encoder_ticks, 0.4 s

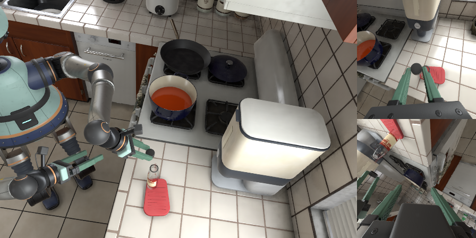R joints 85 16 -74 73 -46 56 -89, 478 127 174, -17 91 -38, -80 -35 -49, 80. L joints 118 12 -110 46 -101 105 92, 606 278 232, 21 60 -77, 93 -36 -3, 30. Torso joints 310. Camera 943 20 981, -41 46 -79, 62 78 13
3012,2234,1204,2873,1519,2690,1031,80,3386,2183,796,2576,898,3245,3092,30,310

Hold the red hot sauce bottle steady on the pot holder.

2930,2219,1211,2886,1519,2502,1070,80,3345,2133,780,2405,873,3187,3003,0,310
